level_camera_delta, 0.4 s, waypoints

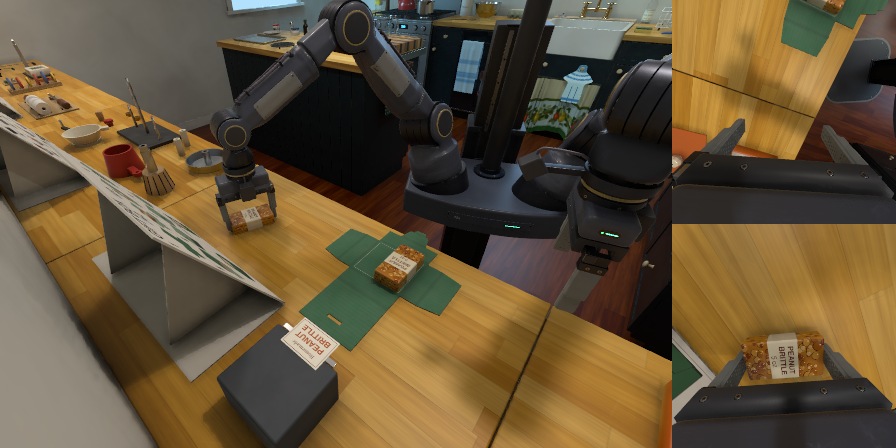R -219 478 635, 0 100 0, 90 0 44, 99. L 302 334 311, 0 100 0, 44 0 90, 110. Base. Camera 1374, -2 62 78, 100 3 0

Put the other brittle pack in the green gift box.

R502486500500499500490 L500500500 B500500500
